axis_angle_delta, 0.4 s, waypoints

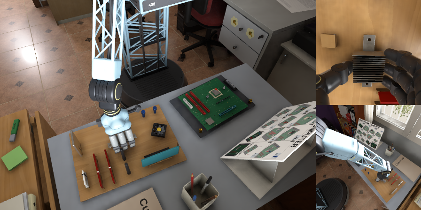R 694 -457 775, 7 0 -100, 100 -6 7, 53, tips 0 -39 175, 30 37 178, 0 37 178, -30 37 178. Camera 1146 -508 1552, -55 27 -79, 45 89 -1

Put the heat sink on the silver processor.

position: -0.6 0.6 4.0; gripper: 3.8; thumb: 0.0 1.7 -0.4; index: 0.0 -1.0 -0.2; middle: 0.0 -0.9 -0.2; ring: 0.0 -1.0 -0.2
